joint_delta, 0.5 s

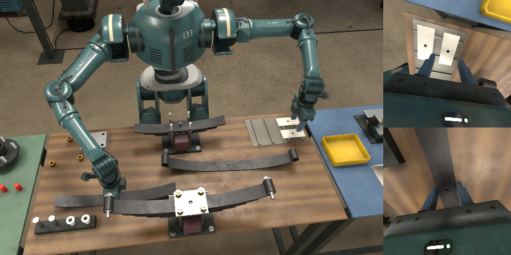R joints 83 36 -101 70 -90 73 -55, 556 -249 12, 0 0 -100, -100 0 0, 45. L joints 76 94 -88 106 -92 79 -78, 340 495 80, 0 0 -100, 100 0 0, 56. Torso joints 420. Base. Camera 1069 -47 1004, -63 9 -77, 12 99 1

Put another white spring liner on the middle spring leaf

R500500500500500500501490 L488497492496492479501500 B500500500
